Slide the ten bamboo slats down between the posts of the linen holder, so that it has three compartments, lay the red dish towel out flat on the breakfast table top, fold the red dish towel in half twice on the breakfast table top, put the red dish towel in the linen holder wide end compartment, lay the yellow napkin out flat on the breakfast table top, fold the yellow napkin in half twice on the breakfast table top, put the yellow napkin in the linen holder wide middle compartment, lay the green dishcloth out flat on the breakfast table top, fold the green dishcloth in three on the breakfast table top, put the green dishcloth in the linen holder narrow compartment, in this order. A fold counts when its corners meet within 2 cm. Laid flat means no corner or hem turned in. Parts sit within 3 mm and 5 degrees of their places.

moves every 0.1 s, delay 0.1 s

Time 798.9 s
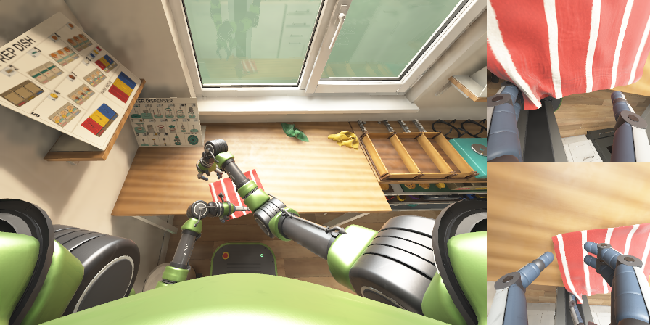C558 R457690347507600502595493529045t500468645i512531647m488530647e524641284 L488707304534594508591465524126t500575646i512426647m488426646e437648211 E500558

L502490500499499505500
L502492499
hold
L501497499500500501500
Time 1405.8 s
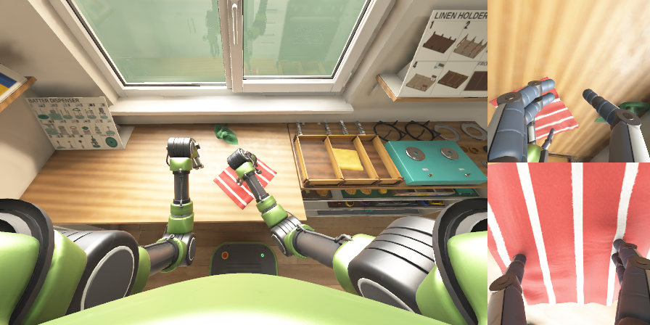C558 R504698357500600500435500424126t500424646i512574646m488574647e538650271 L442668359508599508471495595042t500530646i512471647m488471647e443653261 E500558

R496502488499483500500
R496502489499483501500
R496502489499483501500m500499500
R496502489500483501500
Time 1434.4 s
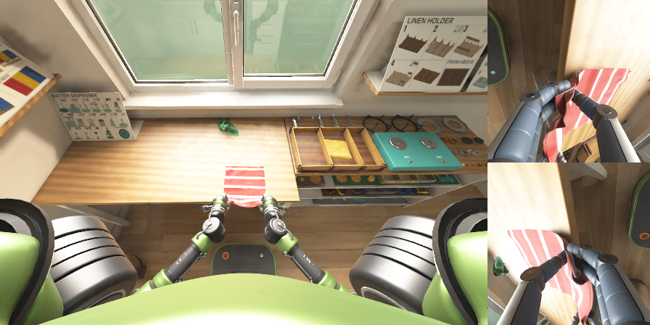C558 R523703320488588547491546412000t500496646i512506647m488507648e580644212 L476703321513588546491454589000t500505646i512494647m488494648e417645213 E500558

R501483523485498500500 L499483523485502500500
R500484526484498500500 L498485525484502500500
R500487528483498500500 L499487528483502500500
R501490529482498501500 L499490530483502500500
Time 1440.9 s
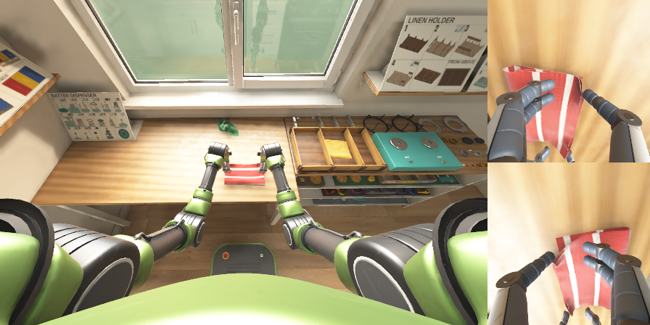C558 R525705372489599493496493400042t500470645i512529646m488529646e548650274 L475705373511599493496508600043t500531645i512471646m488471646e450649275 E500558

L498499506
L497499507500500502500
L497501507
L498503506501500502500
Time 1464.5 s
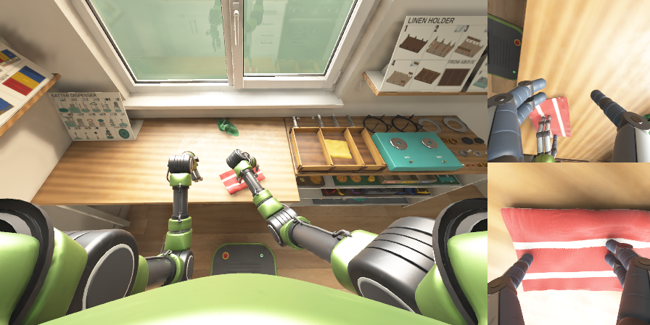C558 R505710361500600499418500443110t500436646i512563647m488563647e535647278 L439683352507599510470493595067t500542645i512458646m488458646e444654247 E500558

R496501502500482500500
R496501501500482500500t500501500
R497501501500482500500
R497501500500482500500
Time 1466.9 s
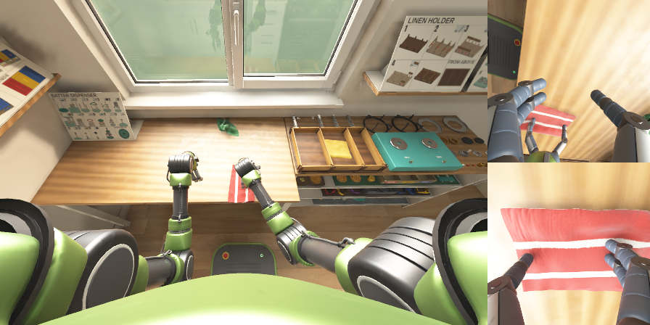C558 R499710357501600500505500400109t500436645i512562647m488563647e543652265 L439683351507599510470493595067t500542645i512458646m488458646e443654247 E500558

R500502482
R500502480
R501502479
R502501478
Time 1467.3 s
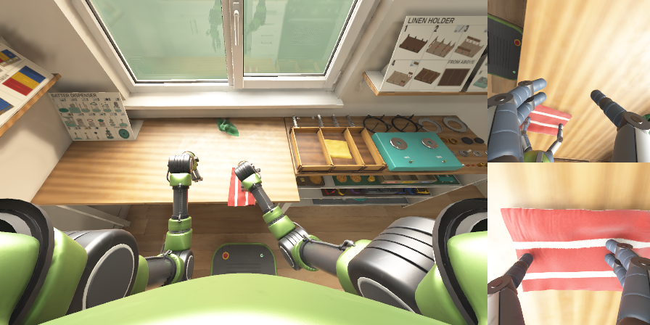C558 R499710352500600500506500400110t500435646i512563647m488563647e545653261 L439683352507599510470493595067t500542645i512458646m488458646e443654247 E500558

R502501480t500502500
R502501483m500501501
R501501488
hold
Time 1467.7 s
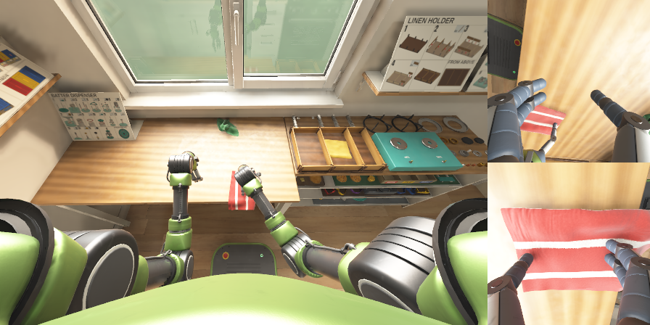C558 R499710347500600500506500400110t500436646i512563647m488563647e547654257 L439683352507599510470493595067t500542645i512458646m488458646e443654247 E500558

hold
hold
Rm500500499
hold
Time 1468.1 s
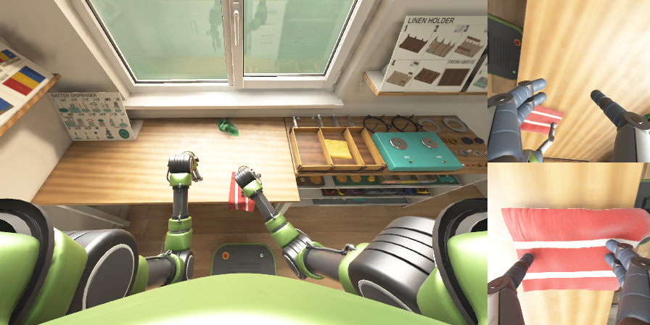C558 R499710345500600500506500400110t500437646i512563647m488563647e547654256 L439683352507599510470493595067t500542645i512458646m488458646e443654247 E500558

hold
hold
Rt500501500
Rt500501500
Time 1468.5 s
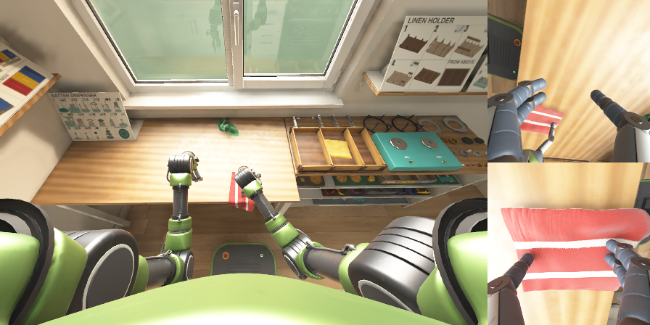C558 R499710345500600500506500400110t500436646i512563647m488563647e547654256 L439683352507599510470493595067t500542645i512458646m488458646e443654247 E500558

Rt500499500
Rt500499500
hold
hold
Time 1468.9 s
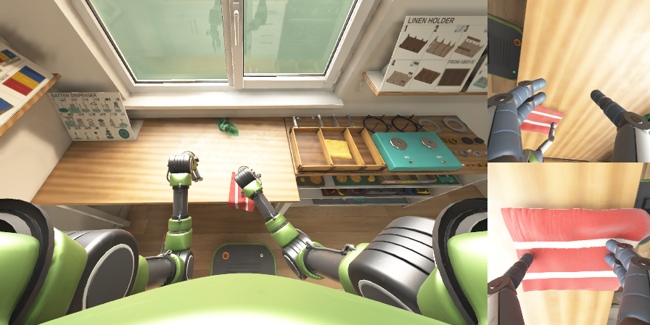C558 R499710345500600500506500400110t500436645i512563647m488563646e547654256 L439683352507599510470493595067t500542645i512458646m488458646e443654247 E500558

Rt500501500
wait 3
R501498499 L503500497
R500494499 L507500494501501499500
R500489499 L512501489501502499500
R501484498500500501500 L518501485502503499500
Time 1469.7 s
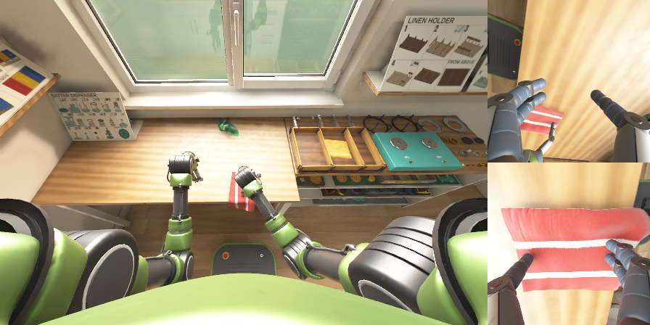C558 R499710345501600499506499400110t500436645i512563647m488563646e547654255 L439683351507599510471492595067t500542645i512458646m488458646e444654246 E500558

R502481497502500502500 L524502480503504499500
R504479494504501503500t500499500 L530503475504506499500
R508477487506502504500 L537506469506507499500
R512475478508503504500 L543509464507508500500
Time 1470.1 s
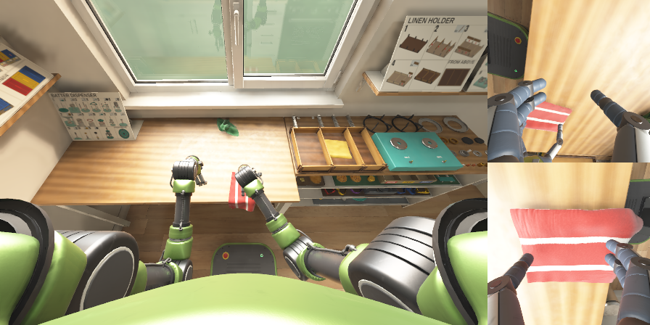C558 R500704345499600501506501400110t500436645i512563647m488563646e548654254 L446683346509599513474490596067t500542645i512458646m488458646e443654239 E500558

R516475469509504505500 L547512460507508500500
R517477463509504505500 L549513458507509500500
R516481461509504505500 L545514459507509499500
R513487462509503505500 L540514462507509499500
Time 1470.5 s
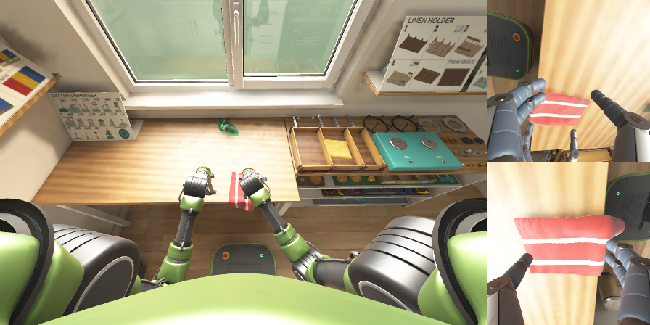C558 R504697337494599510502510401111t500435645i512563647m488563646e555654243 L460687335510598519483483597067t500542645i512458646m488458646e439652225 E500558

R510493465509502504500 L535514465508507499500
R507499467510501504500 L531514467508506500500
R504503467510501503500 L527515468508505500500
R503506466510501502500 L524515469507504500500
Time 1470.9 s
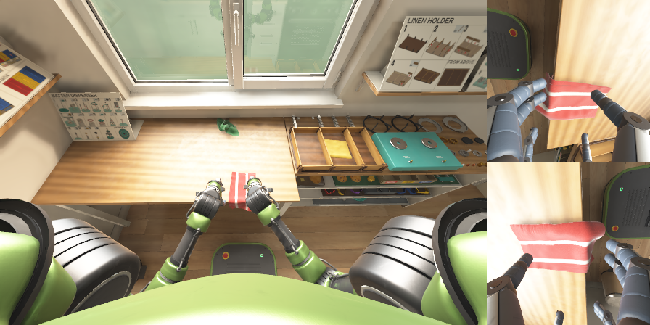C558 R507694326490597520498520402111t500435645i512563647m488563646e566652231 L472691324511596526491475596067t500542645i512458646m488458646e428648216 E500558

R501508465510501502500 L521514469507504499500
R501510466510500502500 L518513471507503499500
R501511470509500502500 L514511475506503499500
R501510475507500501500 L510508481505502500500
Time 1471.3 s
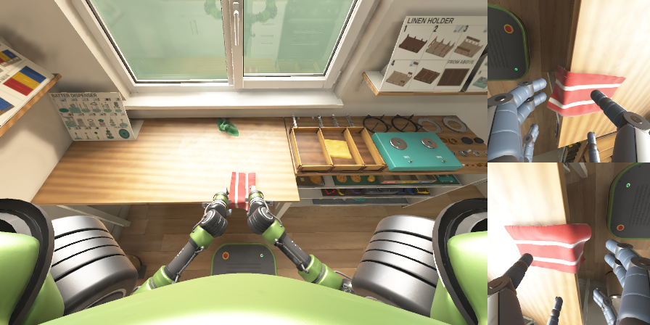C558 R508695317488595530497530405111t500435645i512563647m488563646e578649224 L478695316512594532494468595067t500542645i512458646m488458646e416645214 E500558

R501507484505500501500 L506505488503502500500
L503503494502501500500
L501501498
hold
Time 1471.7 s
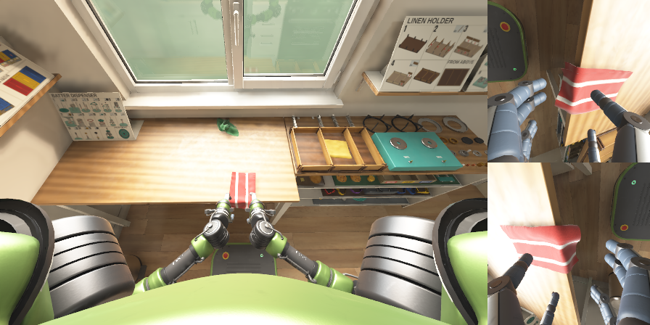C558 R508698310487592537496537407111t500435645i512563647m488563646e586646224 L481698310513592537497463593067t500542645i512458646m488458646e410643217 E500558

R500500499
hold
Lt500518500i500515500m500516500
Lt500514502m500515501
Lt500519499i500515500m500515500
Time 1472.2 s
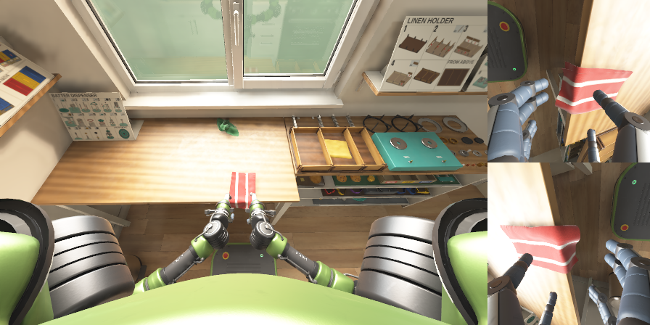C558 R508698310486592538496538407111t500435645i512563647m488563646e586646224 L482698310514592537497463593069t500551646i512465647m488465647e410643216 E500558

Lt500519497i500511500m500510500
Lt500519496i500507500
Lt500515497
Lt500513496
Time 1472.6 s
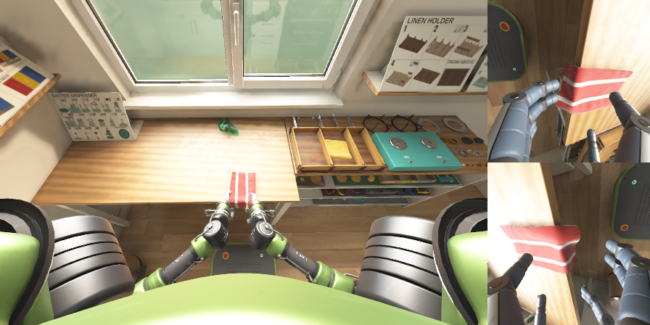C558 R508698310486592538496538407111t500435645i512563647m488563646e586646224 L482698310514592537497463593079t500574643i512478647m488478647e410643216 E500558

Lt500512496
Lt500512495
Lt500511494
Lt500509494
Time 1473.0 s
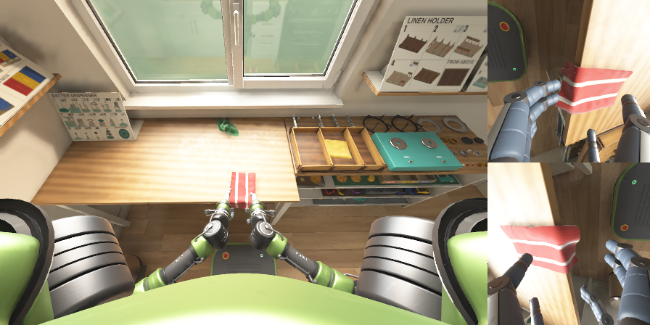C558 R508698310486592538496538407111t500435645i512563647m488563646e586646224 L482698310514592537497463593094t500590638i512479647m488478647e410643216 E500558

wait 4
L500500500
hold
hold
Rt500493500i500486501m500485501 L500500500
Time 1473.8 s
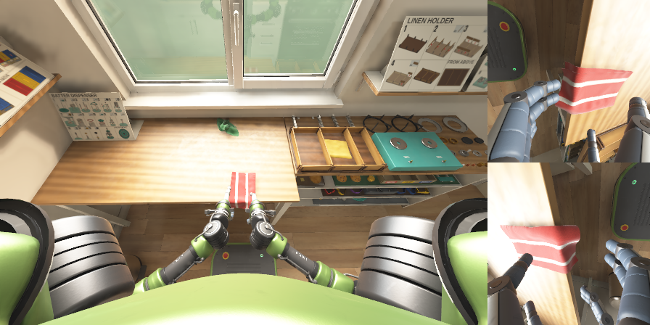C558 R508698310486592538496538407111t500435645i512563647m488563646e586646224 L482698310514592537497463593101t500597633i512479647m488478647e410643216 E500558

Rt500486497i500478503m500478503
Rt500483495i500478502m500478502
Rt500483493i500478499m500478499 L500500500
Rt500485493i500478498m500479498
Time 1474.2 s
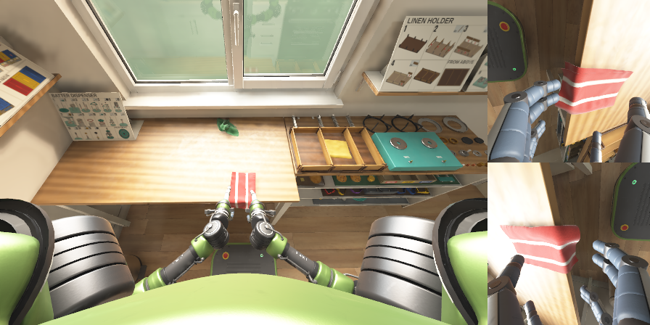C558 R508698310486592538496538407105t500420642i512542649m488542649e586646224 L482698310514592537497463593101t500597633i512479647m488478647e410643216 E500558

Rt500487493i500483498m500483498
Rt500490494
hold
Ri500498500
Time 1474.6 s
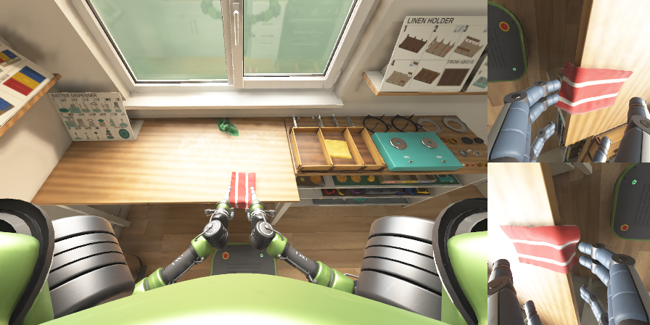C558 R508698310486592538496538407102t500404633i512523647m488523647e586646224 L482698310514592537497463593101t500597633i512479647m488478647e410643216 E500558

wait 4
R500500500
hold
hold
R500505499502500500500 L501506498502500500500
R499512497504501500500 L502514497504499500500
R500523494507501500500 L504524494507499500500
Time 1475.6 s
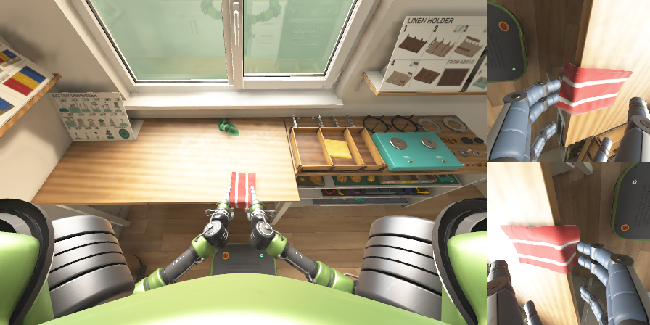C558 R508699310486591538496538408102t500403632i512522647m488522647e586646224 L482699310514591538497462592101t500597633i512479647m488478647e410643216 E500558

R500530492510501500500 L505531492510498500500
R501534492512501500500 L505533492513499500500
R500534493513502500500 L505533494514499499500
R500531496512501500500 L504529496512499499500
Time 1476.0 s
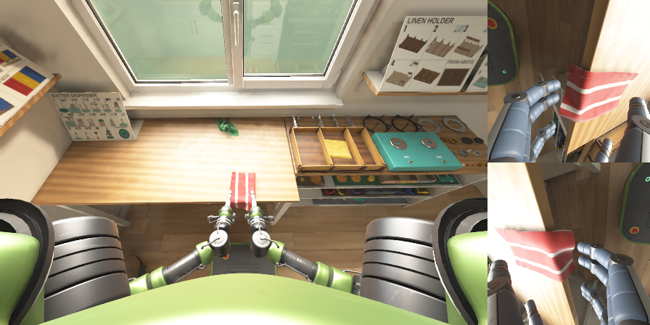C558 R508708308487587548495548412102t500403632i512522647m488522647e589646228 L483708308513587548495452588101t500597633i512479647m488478647e406644222 E500558

R499527499510501500500 L503526498510499499500
R500524501508501500500 L501524499508499500500
R500522502507501500500 L499524499507499500500
R501520501507501500500 L499522500506499500500
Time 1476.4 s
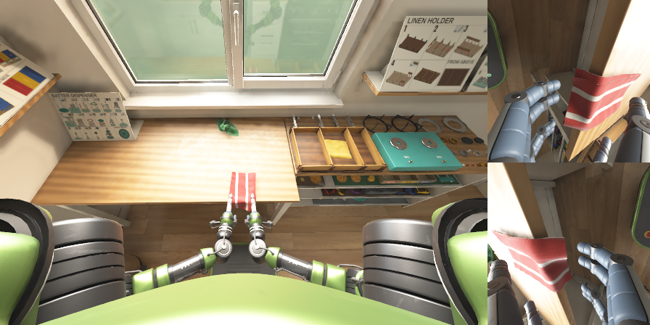C558 R508717308488581558493557418102t500403632i512522647m488522647e588647233 L483717307512581558494443582101t500597633i512479647m488478647e406645228 E500558

R500517501507501501500 L500519500506499500500
R500513500 L500514501505499500500
R500509500504500500500 L501509501504500500500
L501505501503500500500
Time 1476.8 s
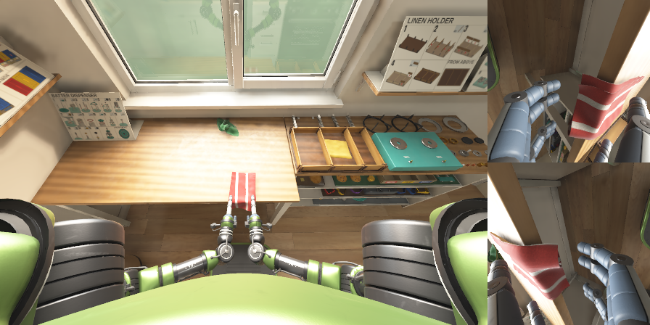C558 R508722308488577563492563422102t500403632i512522647m488522647e585649236 L483722308512577563493437578101t500597633i512479647m488478647e408647232 E500558

hold
hold
R500500500
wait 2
R500500502 L501501503
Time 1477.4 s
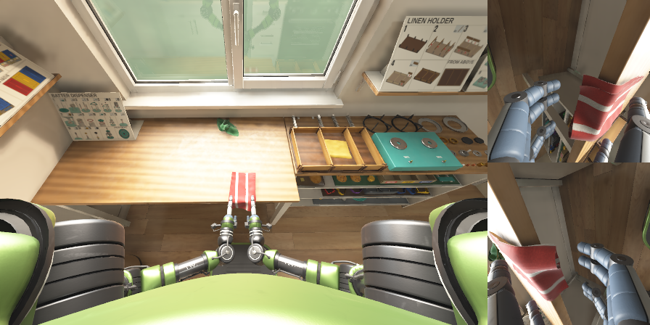C558 R508723308488576564493564423102t500403632i512522647m488522647e584649236 L484723308512576564493436576101t500597633i512479647m488478647e409647233 E500558

R500500505 L501502507
R500500509 L501504512
R501500513 L501505516
R502500515 L502505518
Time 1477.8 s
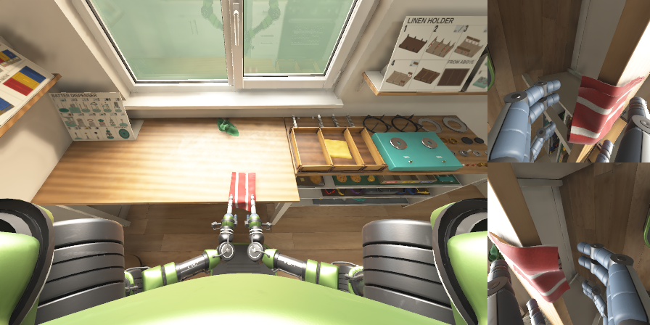C558 R508723310488576564493564423102t500403632i512522647m488522647e584649236 L484724310512576564493436577101t500597633i512479647m488478647e411648232 E500558

R502500517 L502504519
R501500518 L501503520
R500499520 L501501522
R500499522 L500500524
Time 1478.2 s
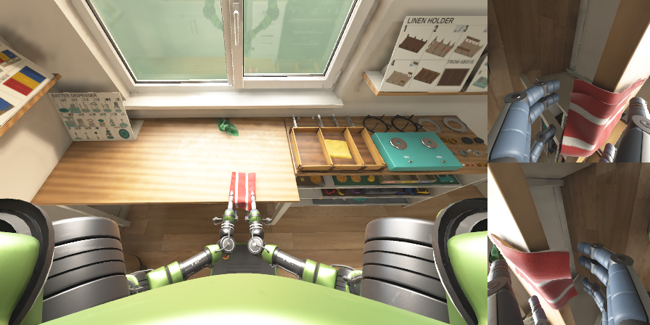C558 R508723316488576564493564423102t500403632i512522647m488522647e581649233 L484725317512576564493436577101t500597633i512479647m488478647e416649229 E500558

R500500523 L499499526
R500500521 L499499525
R499500518 L500498522
R499498512 L500497514
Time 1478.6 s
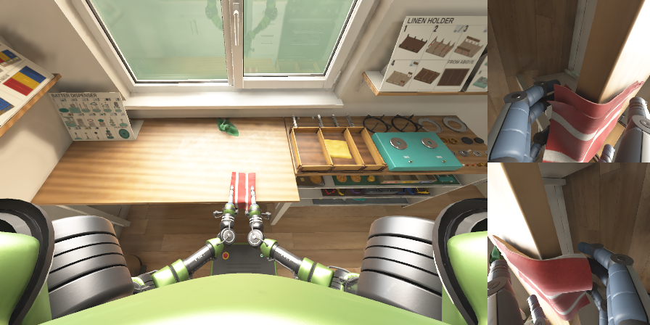C558 R508723323488576564493564423102t500403632i512522647m488522647e577650231 L484725325512576564493436577101t500597633i512479647m488478647e422650228 E500558

L500495508
R501497501 L500493503
R500496499 L500492500
R500495497 L500493497
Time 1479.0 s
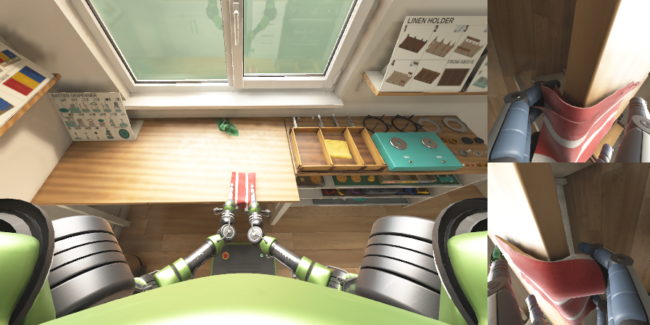C558 R508723325488576564493564423102t500403632i512522647m488522647e575651231 L484724328512576564493436577101t500597633i512479647m488478647e424651227 E500558

R500495496 L500495494
R500495496 L500496491
R501495496 L500496488
R501495495 L500495488
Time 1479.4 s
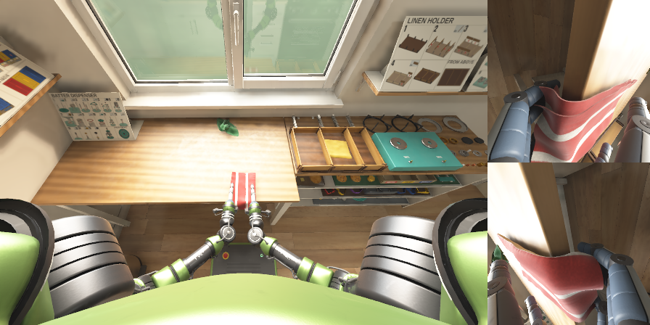C558 R508721324488576564493564423102t500403632i512522647m488522647e576651230 L484722326512576564493436577101t500597633i512479647m488478647e422650227 E500558

R501494495 L500494488
R500494494 L501493490
R500493494 L500492492
R500493494 L500492493499500500500
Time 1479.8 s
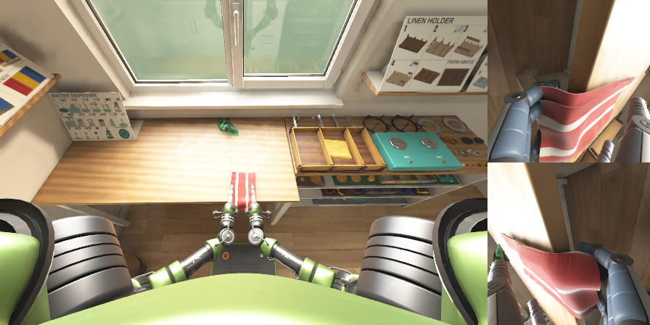C558 R508719322488576564493564423102t500403632i512522647m488522647e577650230 L484720322512576564493436576101t500597633i512479647m488478647e419649226 E500558

R500492495499500500500 L499491493
R500492495 L500491494498500500500
R500492496498500500500 L500490494
R500491496 L500489496498500500500
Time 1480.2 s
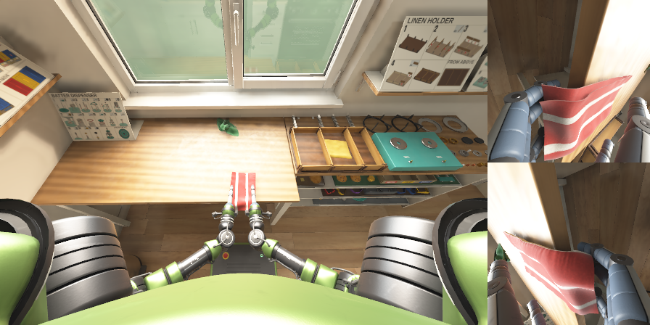C558 R508717321488576563493563423102t500403632i512522647m488522647e579650230 L484718320512576563493437577101t500597633i512479647m488478647e417648226 E500558

R500490496498500500500 L500488497
R499489497 L500488498498500500500
R499489498498500500500 L501488499498501500500
R499489499498500500500 L501488500498501500500
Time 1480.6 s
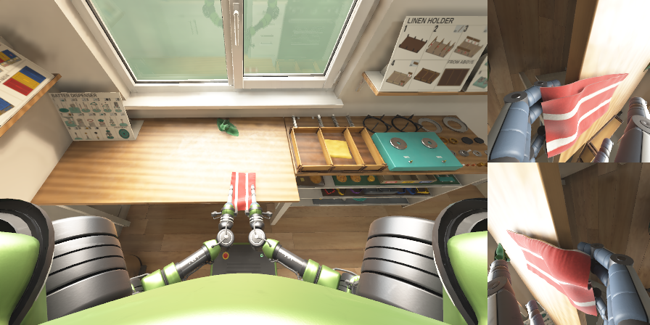C558 R508714320488578562493562422102t500403632i512522647m488522647e581649229 L484714320512578562493439579101t500597633i512479647m488478647e415648225 E500558

R500489500497499500500 L500488501497501500500
R500489500497499500500 L500489501497500500500
R500489500497499500500 L499489501497500500500
R500491501497500500500 L499491501497500500500
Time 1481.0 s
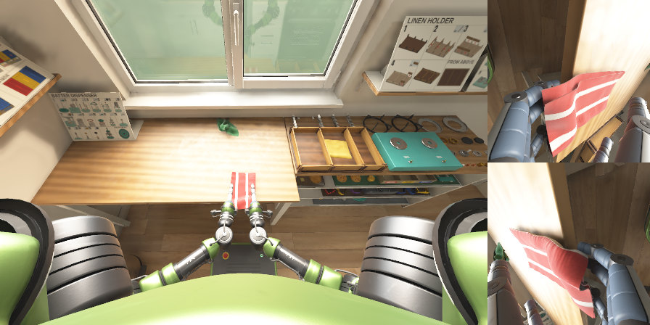C558 R508711320488579559493559420102t500403632i512522647m488522647e582648228 L484711320512580559494441581101t500597633i512479647m488478647e414647223 E500558

R501493501 L500492502
R501495501
R501497500
hold
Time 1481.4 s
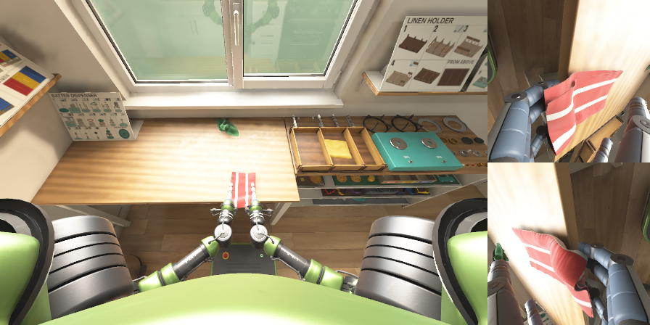C558 R508709320488581558493557418102t500403632i512522647m488522647e582648227 L484709320512581557494443582101t500597633i512479647m488478647e415647222 E500558

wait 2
R500500498 L499499497
R499499496 L499498495
R499499494 L499498494
R499498494 L500498494
